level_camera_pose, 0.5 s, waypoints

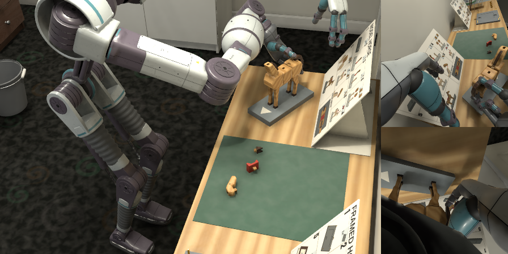R 297 1151 1623, 57 3 -82, 34 90 27, 53, tips 22 9 153, 22 108 155, 9 56 78. L 398 1041 1650, -23 97 -1, -29 -6 96, 119, tips 21 14 152, 30 -130 154, 6 -130 154. Camera 1290, -5 66 75, 100 7 0
R574788656557503418534590527053t500500500i500500500m500500500 L599760663477597499471494596119t500500500i500500500m500500500

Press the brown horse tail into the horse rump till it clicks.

R574788656557503418534590527055t499497500 L599760662477597499471494596119
